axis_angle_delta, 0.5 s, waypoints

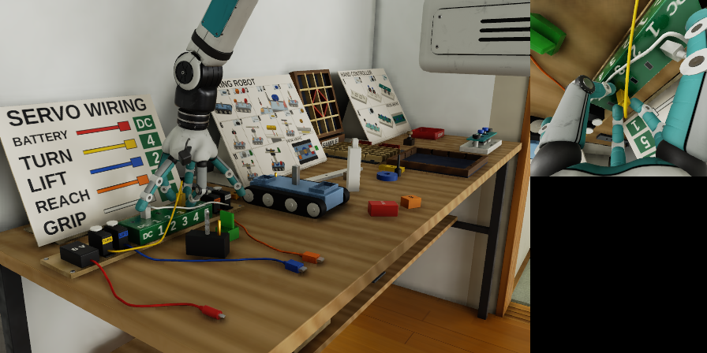R 677 204 55, 16 6 -98, 99 -2 16, 30, tips 0 -21 144, 110 -36 130, 14 23 147, -13 16 144, -111 -36 130. Base. Camera -129 661 342, 75 -61 -26, -64 -77 0

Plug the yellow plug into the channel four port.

position: 0.0 -0.1 0.5; gripper: 3.3; thumb: 0.0 -0.2 0.3; index: 0.1 0.0 -0.1; middle: 0.1 -0.3 0.0; ring: -0.2 0.4 0.2; little: 0.0 0.0 0.0
base: 0.0 0.0 0.0
